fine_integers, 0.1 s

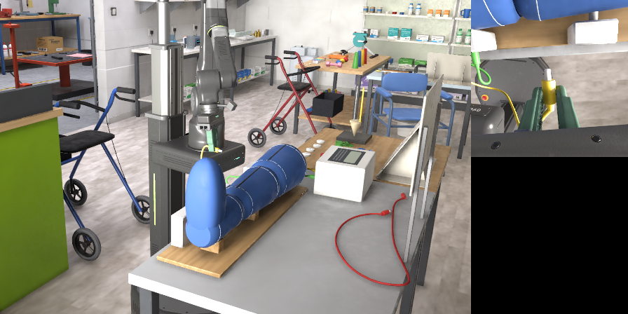R 278 -237 208, 12 3 -99, 19 -98 0, 15. Base. Camera 1315 -1582 737, -55 78 -31, 81 58 3
27835,-23739,20846,-31062,-2975,-1903,1481,0,0,0

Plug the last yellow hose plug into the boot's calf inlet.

27576,-27098,15777,-31115,-2839,-1989,0,-6,3,-1
